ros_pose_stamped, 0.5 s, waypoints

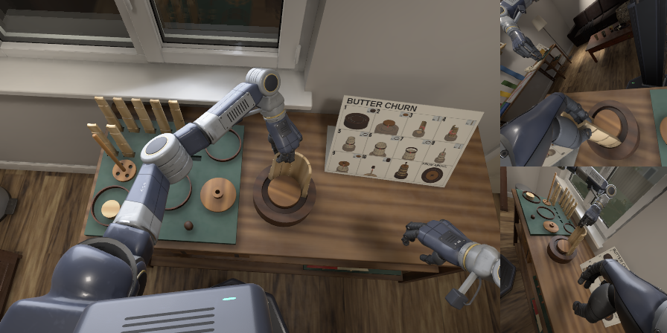R 404 -341 352, 0 0 -100, 57 82 0, 32, tips 15 23 124, 24 70 126, 6 70 125, -10 40 66, -22 38 59. L 551 48 255, -3 -1 -100, 54 84 -2, 5, tips 14 -36 124, 23 -55 126, 6 -57 125, -10 -42 56, -22 -42 50. Base. Camera 123 -34 1195, 36 14 -92, 38 -93 0
right_pose: {position: {x: 0.4040, y: -0.3412, z: 0.3521}, orientation: {x: -0.301, y: -0.954, z: 0.001, w: 0.002}}
right_gripper: {position: 0.0318}
right_thumb: {thumb_x: 0.0148, thumb_y: 0.0233, thumb_z: 0.1245}
right_index: {index_x: 0.0241, index_y: 0.0704, index_z: 0.1259}
right_middle: {middle_x: 0.0062, middle_y: 0.0699, middle_z: 0.1250}
right_ring: {ring_x: -0.0100, ring_y: 0.0399, ring_z: 0.0659}
right_little: {little_x: -0.0217, little_y: 0.0385, little_z: 0.0595}
left_pose: {position: {x: 0.5510, y: 0.0478, z: 0.2551}, orientation: {x: -0.283, y: -0.959, z: 0.008, w: 0.012}}
left_gripper: {position: 0.0047}
left_thumb: {thumb_x: 0.0142, thumb_y: -0.0363, thumb_z: 0.1245}
left_index: {index_x: 0.0233, index_y: -0.0554, index_z: 0.1259}
left_middle: {middle_x: 0.0056, middle_y: -0.0567, middle_z: 0.1251}
left_ring: {ring_x: -0.0099, ring_y: -0.0425, ring_z: 0.0558}
left_little: {little_x: -0.0219, little_y: -0.0418, little_z: 0.0505}
base: {forward: 0.0000, left: 0.0000, turn_left: 0.000}

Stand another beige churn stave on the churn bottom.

right_pose: {position: {x: 0.4040, y: -0.3415, z: 0.3520}, orientation: {x: -0.301, y: -0.954, z: 0.001, w: 0.002}}
right_gripper: {position: 0.0324}
right_thumb: {thumb_x: 0.0149, thumb_y: 0.0229, thumb_z: 0.1244}
right_index: {index_x: 0.0233, index_y: 0.0713, index_z: 0.1259}
right_middle: {middle_x: 0.0062, middle_y: 0.0694, middle_z: 0.1249}
right_ring: {ring_x: -0.0100, ring_y: 0.0398, ring_z: 0.0659}
right_little: {little_x: -0.0215, little_y: 0.0385, little_z: 0.0595}
left_pose: {position: {x: 0.5535, y: 0.0483, z: 0.2462}, orientation: {x: -0.302, y: -0.953, z: 0.006, w: 0.011}}
left_gripper: {position: 0.0000}
left_thumb: {thumb_x: 0.0178, thumb_y: -0.0605, thumb_z: 0.1147}
left_index: {index_x: 0.0208, index_y: -0.0425, index_z: 0.1209}
left_middle: {middle_x: 0.0052, middle_y: -0.0462, middle_z: 0.1201}
left_ring: {ring_x: -0.0095, ring_y: -0.0413, ring_z: 0.0568}
left_little: {little_x: -0.0215, little_y: -0.0418, little_z: 0.0504}
base: {forward: 0.0000, left: 0.0002, turn_left: -0.001}
